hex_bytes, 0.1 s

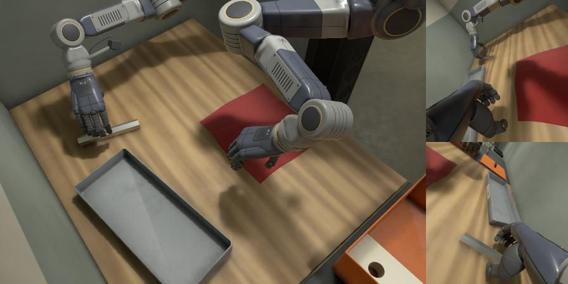R -326 701 581, 0 100 0, 31 0 -95, 50, tips 15 15 124, 21 79 125, 4 79 125, -12 80 122, -28 82 109. L 67 650 413, 0 100 0, 92 0 -39, 45, tips 15 -17 124, 21 -77 125, 4 -77 125, -12 -77 122, -27 -79 109. Base. Camera 1574, -4 81 58, 100 5 0

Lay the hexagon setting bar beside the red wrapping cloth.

80180E81A8008017B97B3800800800800800800800800800800800800800800800800800800800800800875800800800800800800800800800800800800800800800800800800
